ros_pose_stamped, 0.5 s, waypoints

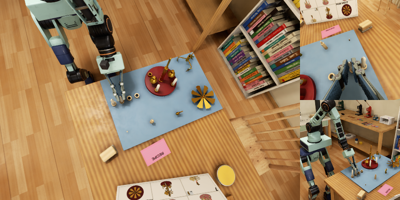R 531 126 86, 71 -5 -70, -7 -100 1, 11. Base. Camera 737 122 701, -22 19 -96, 36 93 10
pose: {position: {x: 0.5313, y: 0.1255, z: 0.0864}, orientation: {x: 0.921, y: -0.029, z: 0.388, w: 0.016}}
gripper: {position: 0.0114}
base: {forward: 0.0000, left: 0.0000, turn_left: 0.000}

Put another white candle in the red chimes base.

pose: {position: {x: 0.5114, y: 0.1630, z: 0.1198}, orientation: {x: 0.923, y: 0.010, z: 0.385, w: 0.000}}
gripper: {position: 0.0000}
